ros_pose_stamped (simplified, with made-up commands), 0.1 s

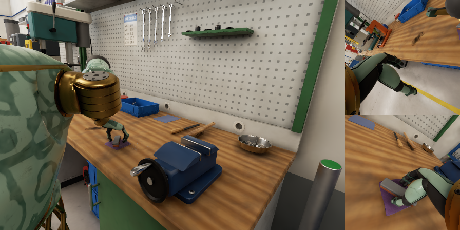R 481 -117 905, 27 3 -96, 13 -99 0, 44, tips 13 11 105, 18 68 105, 4 67 105. L 399 131 1021, 0 0 -100, -98 -18 0, 69, tips 12 1 105, 18 -80 105, 3 -80 106. Camera -299 -312 1254, 96 -6 -27, -4 -100 6
right_pose: {position: {x: 0.4811, y: -0.1165, z: 0.9047}, orientation: {x: -0.988, y: -0.063, z: -0.139, w: 0.009}}
right_gripper: {position: 0.0439}
right_thumb: {thumb_x: 0.0128, thumb_y: 0.0110, thumb_z: 0.1047}
right_index: {index_x: 0.0178, index_y: 0.0675, index_z: 0.1053}
right_middle: {middle_x: 0.0035, middle_y: 0.0674, middle_z: 0.1054}
left_pose: {position: {x: 0.3989, y: 0.1306, z: 1.0208}, orientation: {x: 0.767, y: -0.641, z: -0.001, w: 0.001}}
left_gripper: {position: 0.0691}
left_thumb: {thumb_x: 0.0123, thumb_y: 0.0015, thumb_z: 0.1046}
left_index: {index_x: 0.0182, index_y: -0.0805, index_z: 0.1053}
left_middle: {middle_x: 0.0029, middle_y: -0.0801, middle_z: 0.1055}

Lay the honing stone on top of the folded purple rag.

right_pose: {position: {x: 0.4810, y: -0.1161, z: 0.9234}, orientation: {x: -0.988, y: -0.063, z: -0.140, w: 0.009}}
right_gripper: {position: 0.0444}
right_thumb: {thumb_x: 0.0129, thumb_y: 0.0100, thumb_z: 0.1047}
right_index: {index_x: 0.0178, index_y: 0.0676, index_z: 0.1053}
right_middle: {middle_x: 0.0036, middle_y: 0.0681, middle_z: 0.1053}
left_pose: {position: {x: 0.3991, y: 0.1306, z: 1.0208}, orientation: {x: 0.767, y: -0.641, z: -0.001, w: 0.000}}
left_thumb: {thumb_x: 0.0123, thumb_y: 0.0014, thumb_z: 0.1047}
left_index: {index_x: 0.0181, index_y: -0.0806, index_z: 0.1053}
left_middle: {middle_x: 0.0030, middle_y: -0.0803, middle_z: 0.1055}
